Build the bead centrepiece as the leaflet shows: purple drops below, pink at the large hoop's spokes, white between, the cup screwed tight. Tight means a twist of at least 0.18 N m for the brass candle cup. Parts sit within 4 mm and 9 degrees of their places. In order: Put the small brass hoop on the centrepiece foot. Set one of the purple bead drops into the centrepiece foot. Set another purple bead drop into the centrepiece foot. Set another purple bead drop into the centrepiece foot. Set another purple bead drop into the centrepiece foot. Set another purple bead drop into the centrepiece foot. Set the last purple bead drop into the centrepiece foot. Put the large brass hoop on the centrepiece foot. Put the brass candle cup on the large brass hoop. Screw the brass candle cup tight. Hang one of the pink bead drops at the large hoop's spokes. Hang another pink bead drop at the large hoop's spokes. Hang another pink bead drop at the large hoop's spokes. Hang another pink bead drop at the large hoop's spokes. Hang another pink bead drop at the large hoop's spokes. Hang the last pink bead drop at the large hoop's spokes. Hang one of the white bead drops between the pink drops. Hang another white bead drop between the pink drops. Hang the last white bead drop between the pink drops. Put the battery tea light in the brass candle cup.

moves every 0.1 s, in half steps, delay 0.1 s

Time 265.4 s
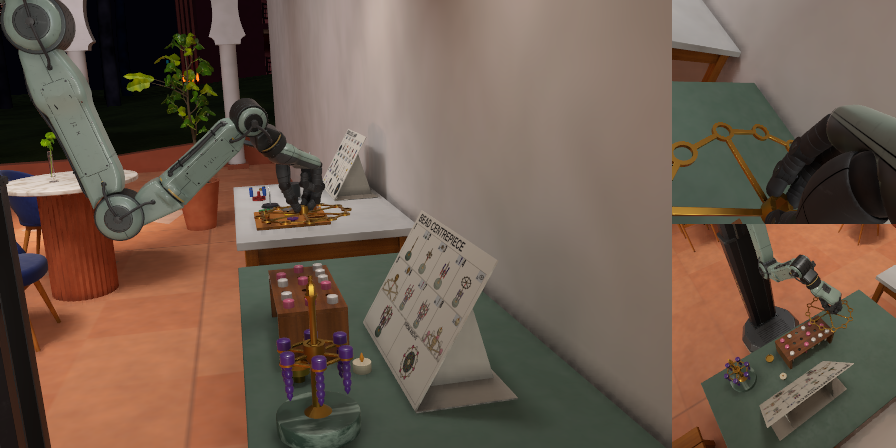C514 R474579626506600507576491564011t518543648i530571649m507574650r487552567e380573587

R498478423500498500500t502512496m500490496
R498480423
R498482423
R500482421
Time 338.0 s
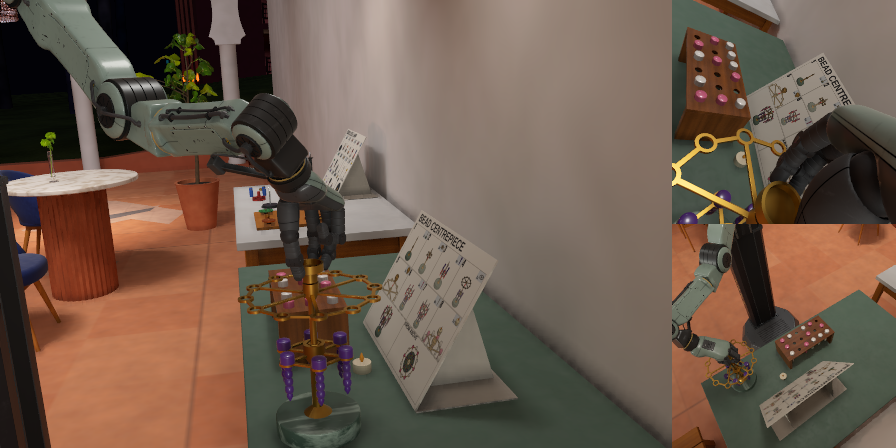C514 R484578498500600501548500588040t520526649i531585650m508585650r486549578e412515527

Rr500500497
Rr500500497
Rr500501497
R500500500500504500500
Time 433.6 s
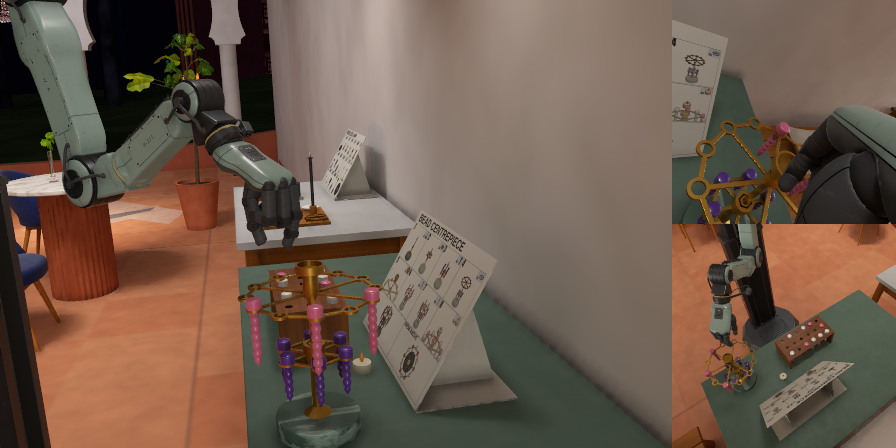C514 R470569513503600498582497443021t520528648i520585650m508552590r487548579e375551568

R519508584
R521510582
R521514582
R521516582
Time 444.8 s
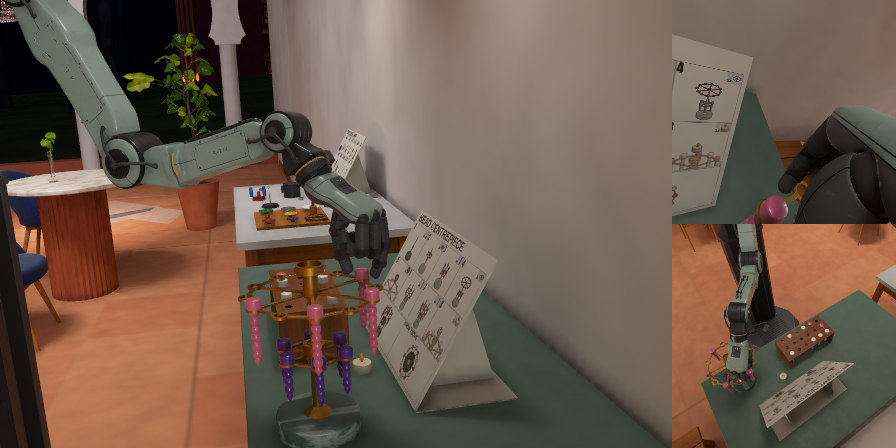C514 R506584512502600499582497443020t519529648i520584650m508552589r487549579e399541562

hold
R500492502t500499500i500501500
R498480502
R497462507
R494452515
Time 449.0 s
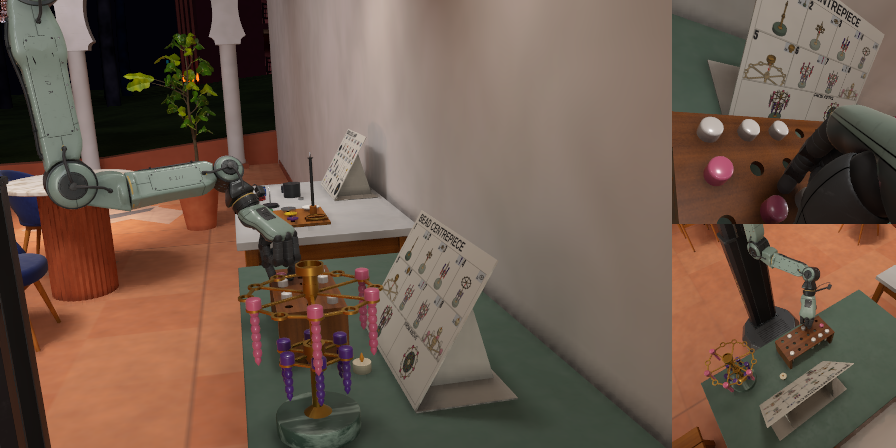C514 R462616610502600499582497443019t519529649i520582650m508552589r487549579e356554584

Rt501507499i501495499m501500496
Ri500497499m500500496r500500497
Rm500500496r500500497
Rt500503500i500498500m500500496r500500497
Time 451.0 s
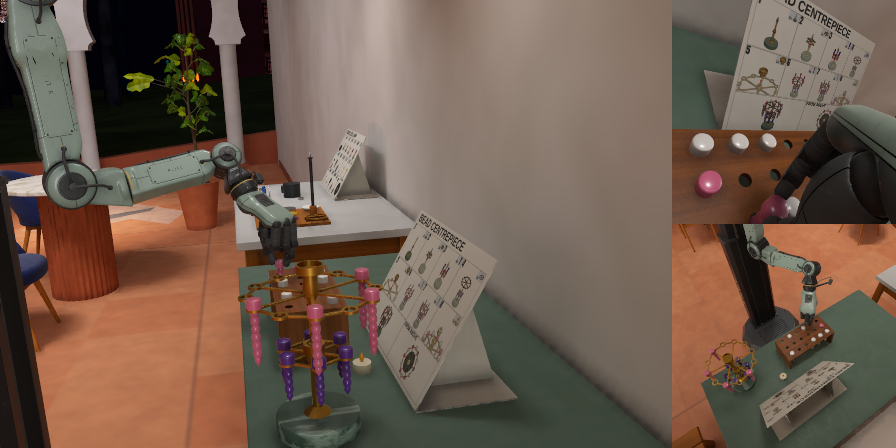C514 R461606610503600499582497443008t520537648i521574649m508553578r487551569e356554584

R500416500
R501416494
R499416482
R499420468
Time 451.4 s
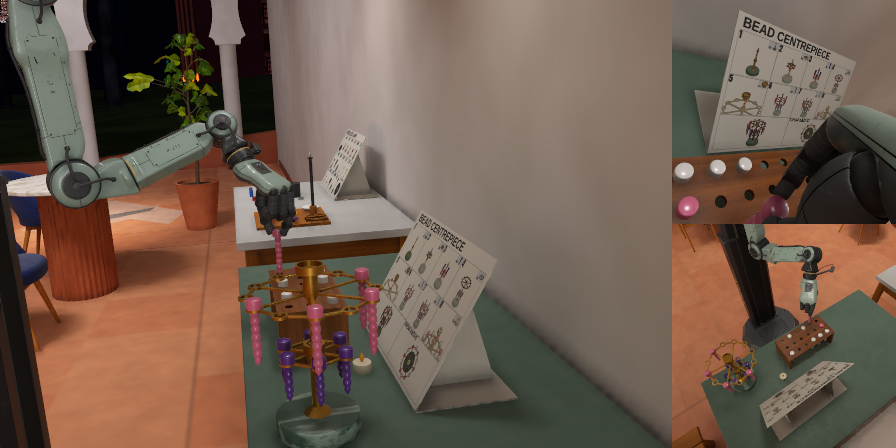C514 R461588609503600499582497443008t520537648i521574649m508553578r487551569e358554585

R500432449
R500442437
R499450429
R500456425
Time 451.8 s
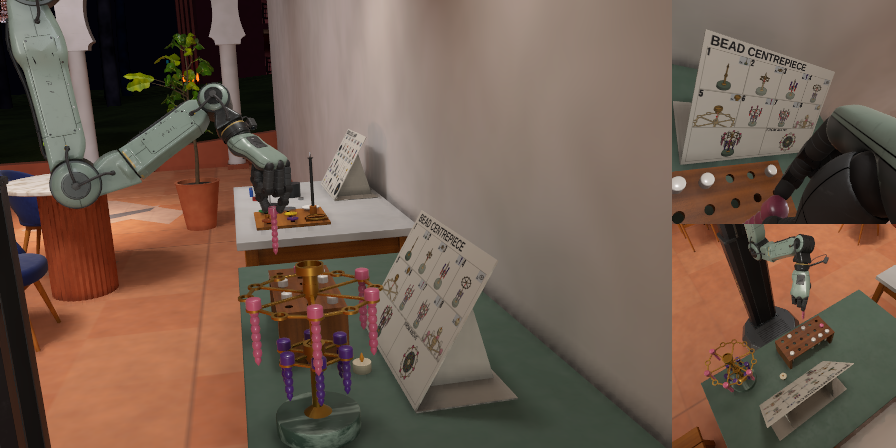C514 R461573598503600499582497443008t520537648i521574649m508553578r487551569e359554585

R500460423
R500462421
R500466421
R500470421
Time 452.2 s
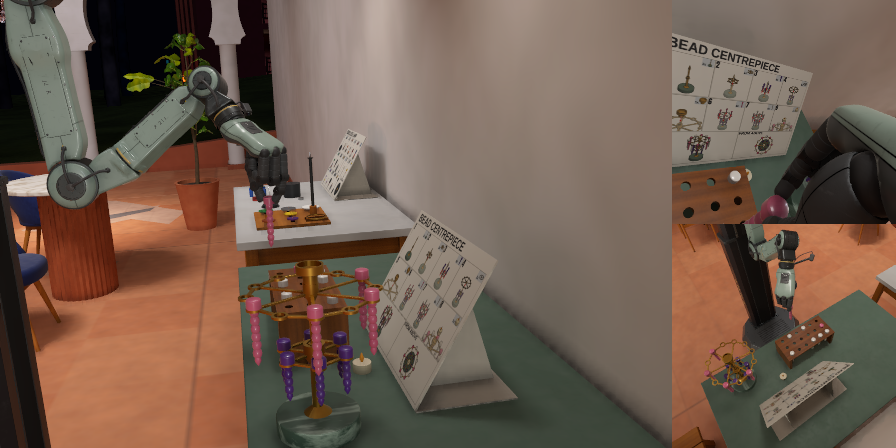C514 R461564580502600499582498443008t520537648i521574649m508553578r487551569e360554584

R499472419
R501472417
R499474417
R497478417
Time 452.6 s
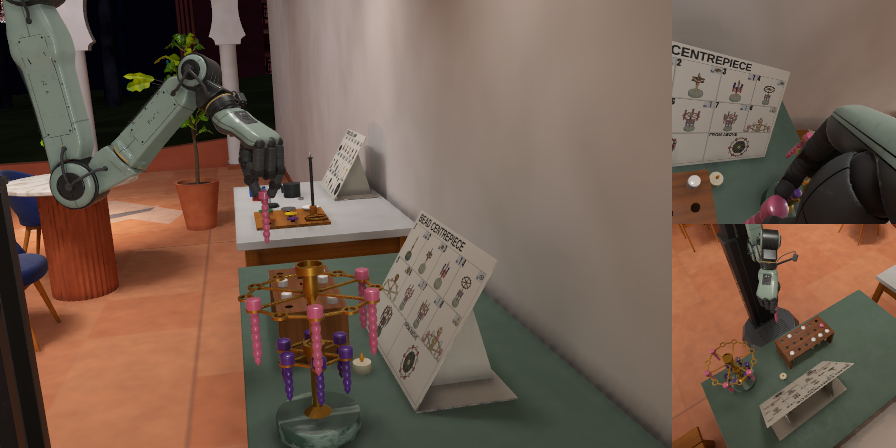C514 R461558562502600499582498443008t520537648i521574649m508553578r487551569e363554582

R498482413
R500484411
R500488413
R499492415
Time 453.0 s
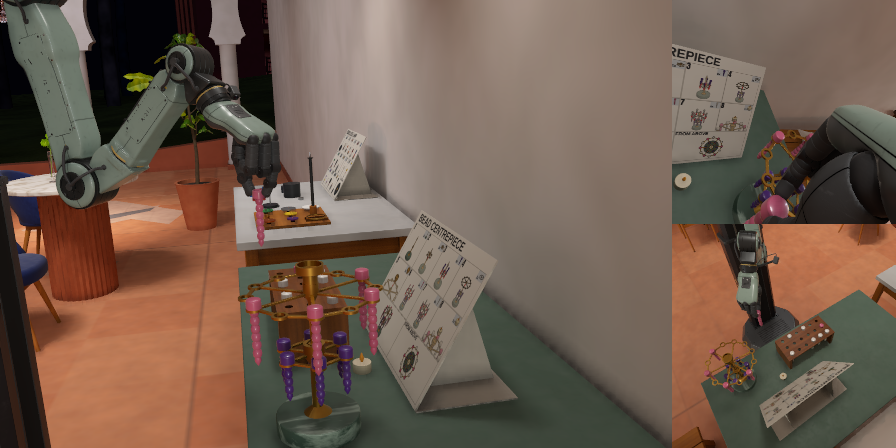C514 R461554542502600499582498443008t520537648i521574649m508553578r487551569e368553578

R499496415
R499498415
R503502415
R503506417
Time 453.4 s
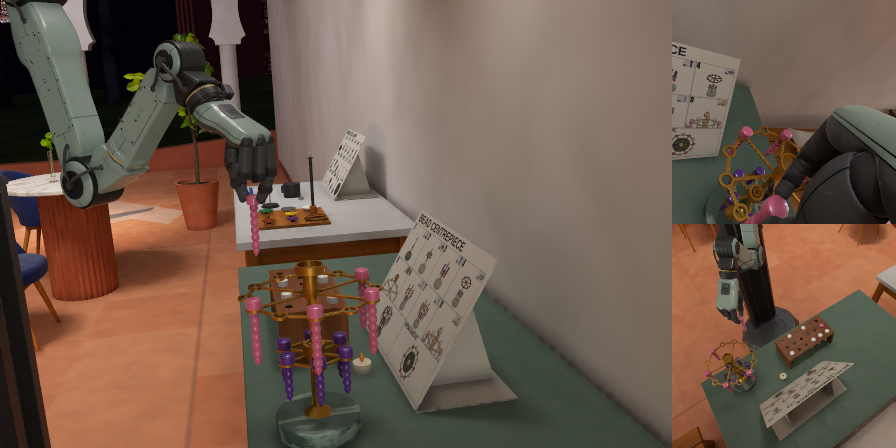C514 R461553523502600499582498443008t520537648i521574649m508553578r487551569e373551571

R501512427
R497520444
R497522470
R498518490
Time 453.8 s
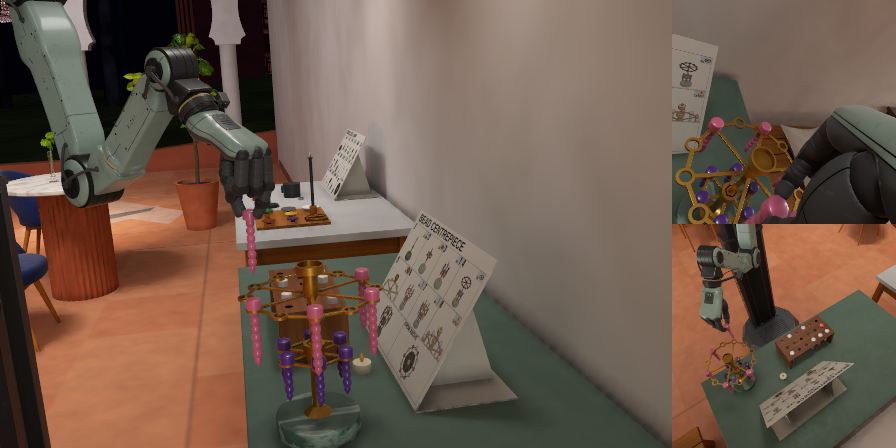C514 R461557508502600499582498443008t520537648i521574649m508553578r487551569e376550565

hold
R500502502
hold
hold
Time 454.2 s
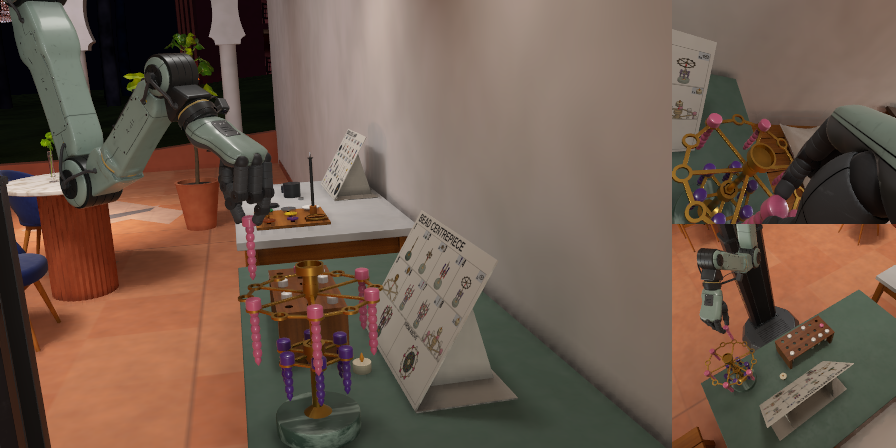C514 R461559508502600499582497443008t520537648i521574649m508553578r487551569e375550565

R502502500
R504508497
R504518497
R502526500
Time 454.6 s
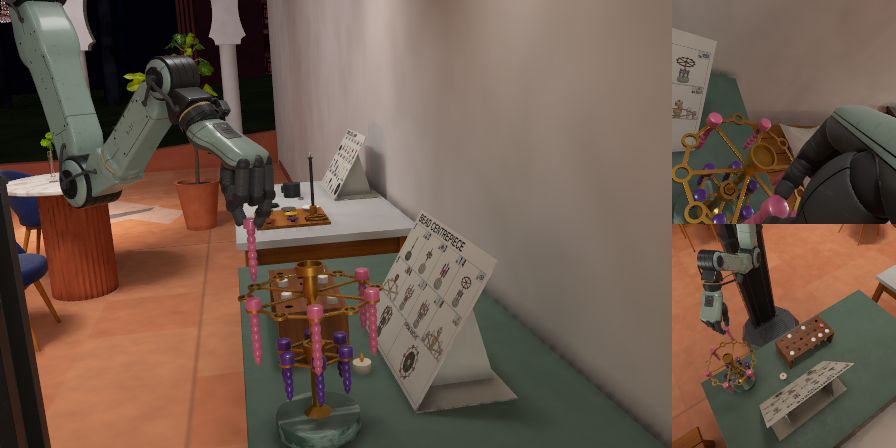C514 R461560507502600499582497443008t520537648i521574649m508553578r487551569e375550565

R500532502
R500536502
R500538502
R500538502
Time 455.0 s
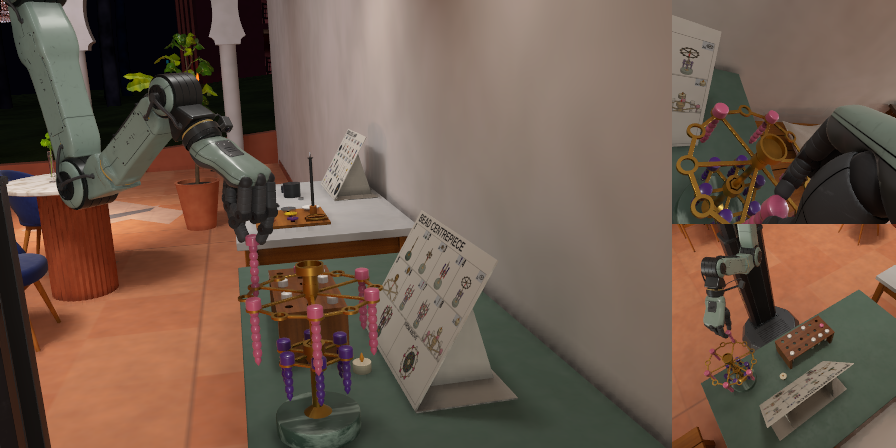C514 R461568508502600499582498443008t520537648i521574649m508553578r487551569e372551568

R498538500
R498538500
R498538500
R498536500
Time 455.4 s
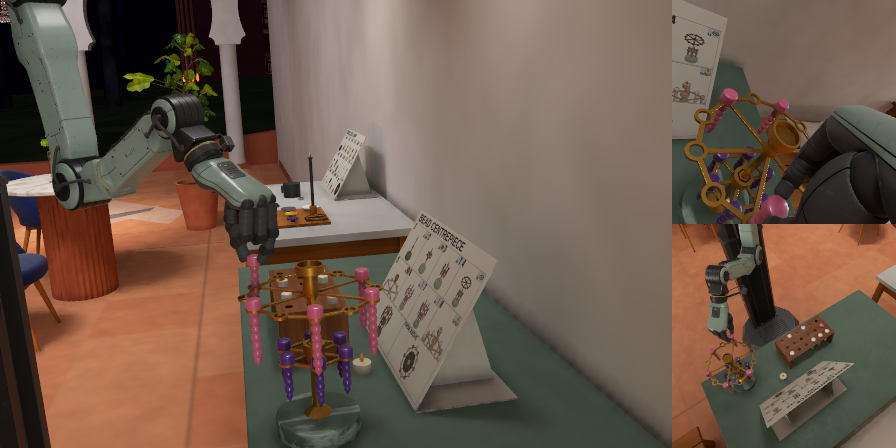C514 R461576508502600499582497443008t520537648i521574649m508553578r487551569e369552570

R498534498
R498528498
R498520500
R498512500
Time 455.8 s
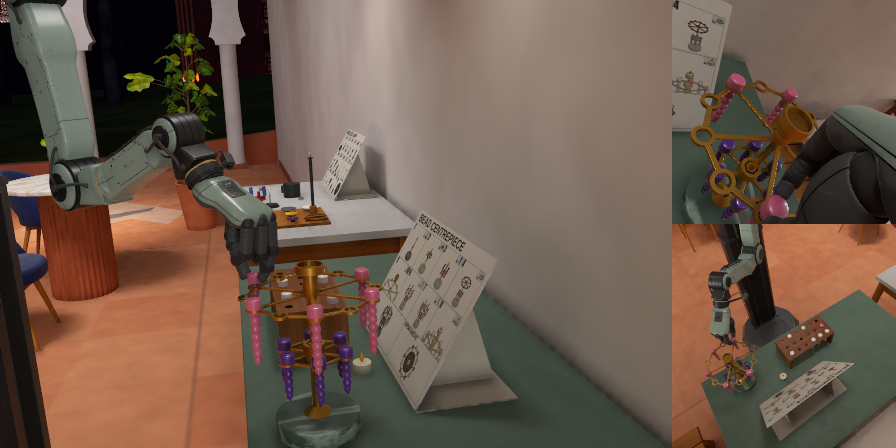C514 R461584507502600499582497443008t520537648i521574649m508553578r487551569e367553572

hold
hold
hold
hold
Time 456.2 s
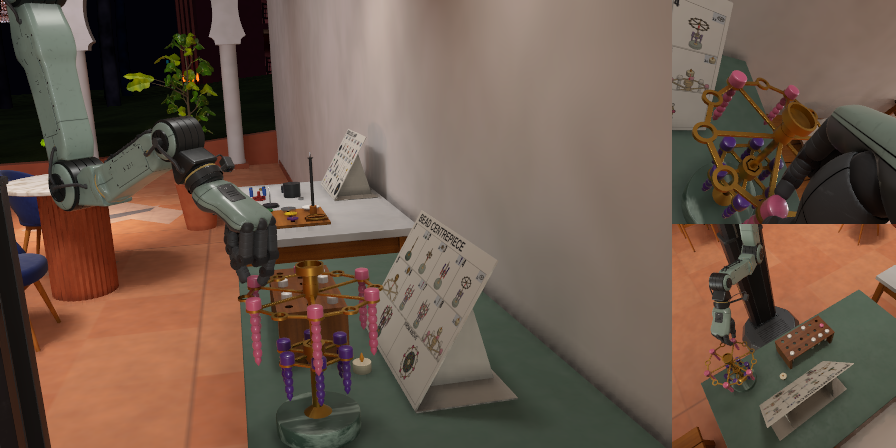C514 R461584507502600499582497443008t520537648i521574649m508553578r487551569e366553572

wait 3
Rt500502500i500498500
Rt500501500i500499500
Rt500499500i500500499
Ri500501500
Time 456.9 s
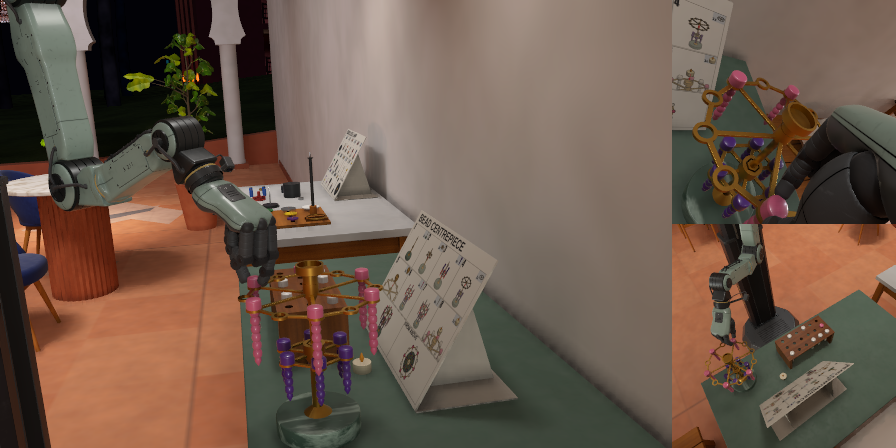C514 R461584507502600499582497443008t519536648i521575650m508553578r487551569e366553572

Rt500499500i500501500
Rt500499500i500502500
Rt500496500i499504500
Rt500495500i499506500m500498504r500499505
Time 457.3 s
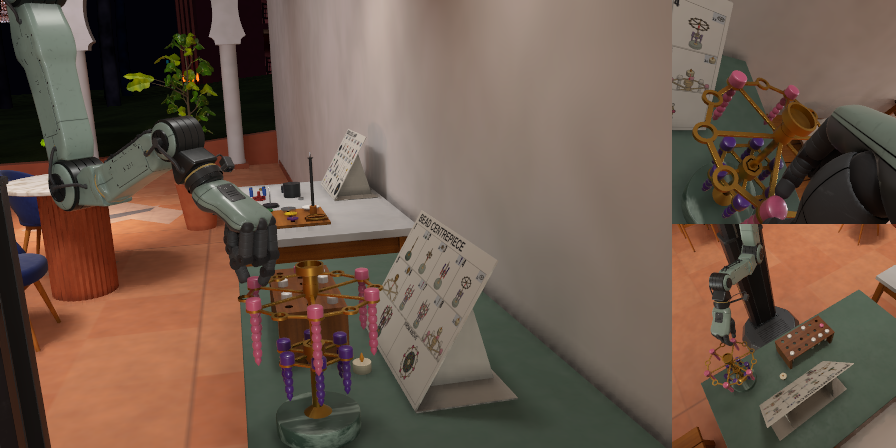C514 R461584507502600499582497443010t519535648i521576649m508553578r487551569e366553572

Rt500495500m500497505r500499506
Ri499503500m500500508r500499507
Rr500499506
Rm499502504
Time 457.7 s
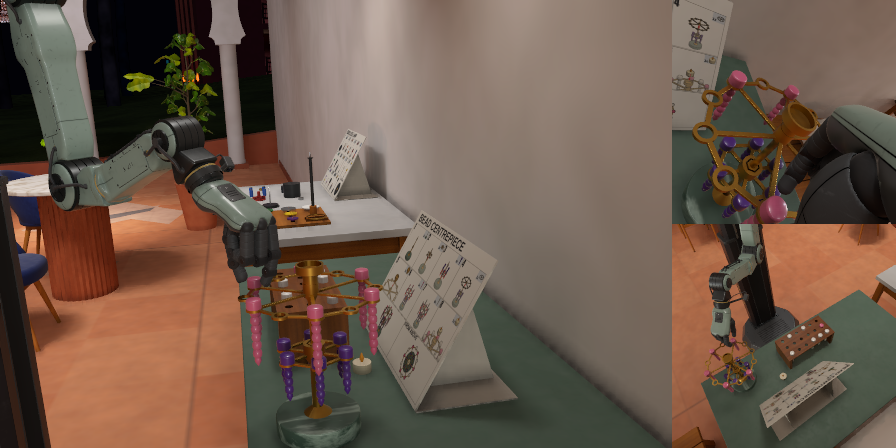C514 R461584507502600499582497443018t519530648i520583650m508551584r487549575e366553572

Rm499500503
Rm500500503r500500501
hold
R500496502t500499500i500501500
R500488502
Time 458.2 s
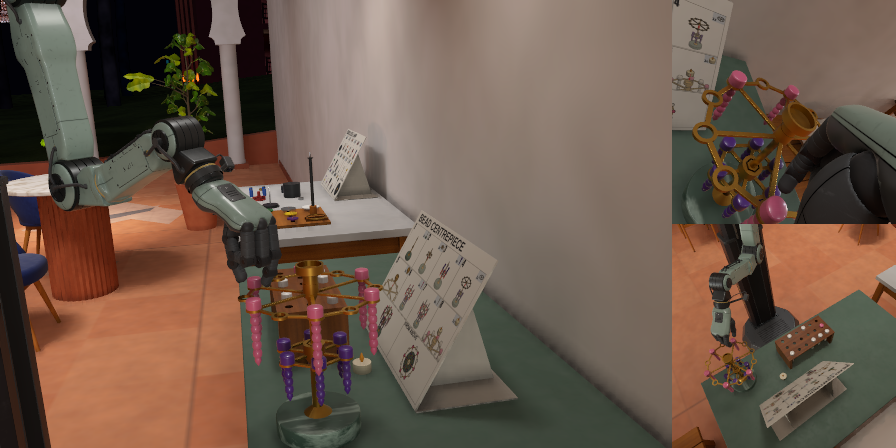C514 R461584507502600499582497443019t519529648i520583650m508552589r487549579e366553572

R500476502
R501458506
R504454524
R506466550t501499500
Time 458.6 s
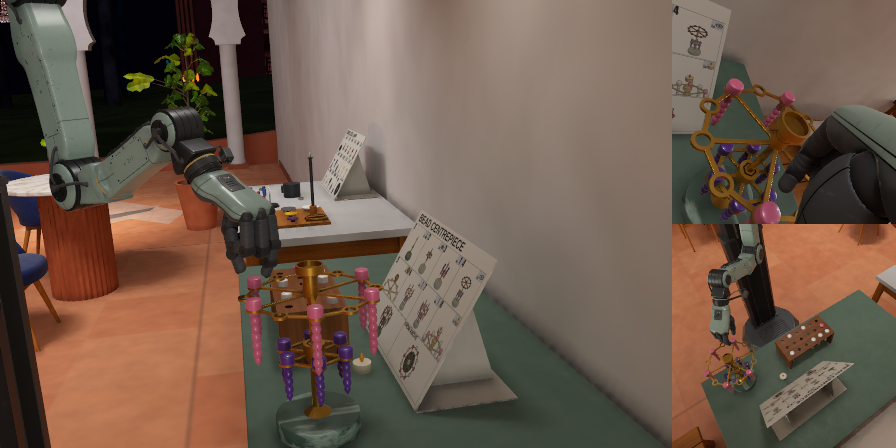C514 R461579508503600498582497443020t519528648i520584650m508552590r487549580e367553572

R507484572
R507496584
R505504586
R507508582
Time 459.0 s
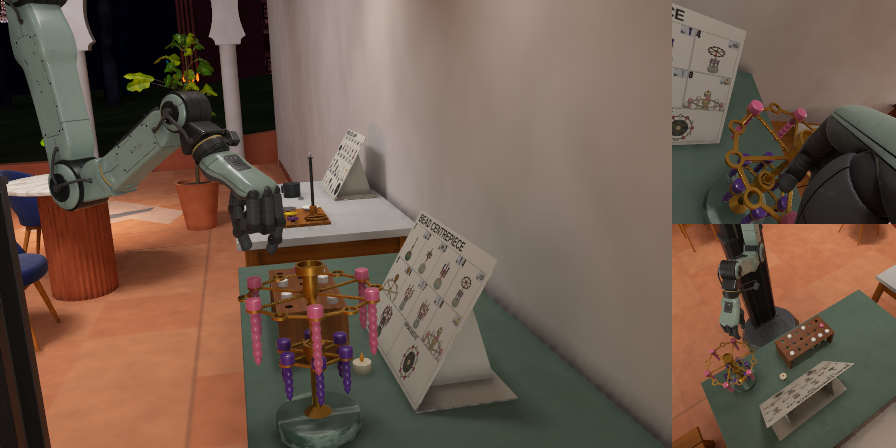C514 R462574523503600498582497443021t520528648i520585650m508552590r487549580e365553576

R508512580
R508514580
R511514581
R511514583
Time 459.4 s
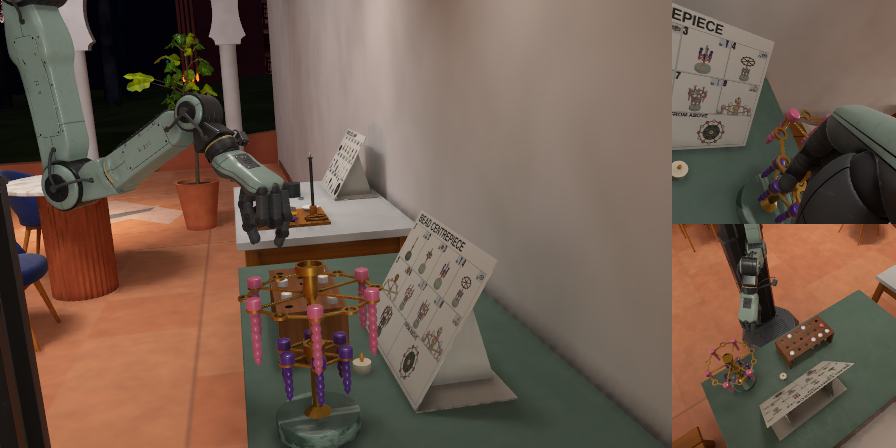C514 R464577541502600498582497443021t520528648i520585650m508552590r487549580e359554580

R509514584
R508516580
R508518578
R504520578
